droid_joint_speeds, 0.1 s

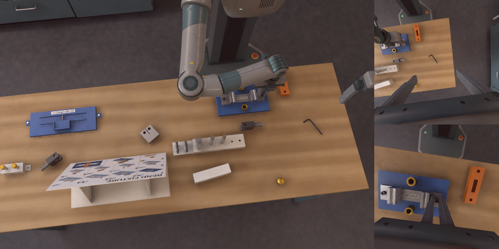R joints 77 16 -86 118 -101 96 -79, 455 6 50, 0 -1 -100, 1 100 -1, 14. L joints 117 36 -95 81 -70 105 -133, 644 250 376, 0 0 -100, 0 100 0, 128. Torso joints 679. Base. Camera 1017 -410 1413, -32 4 -95, 12 99 0

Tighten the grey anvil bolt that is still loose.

[0.00, 0.00, 0.00, 0.00, 0.00, 0.00, 0.00, 0.89, 0.00, 0.00, 0.00, 0.00, 0.00, 0.00, 0.00, 0.00, 0.000, 0.000, 0.000, 0.00]
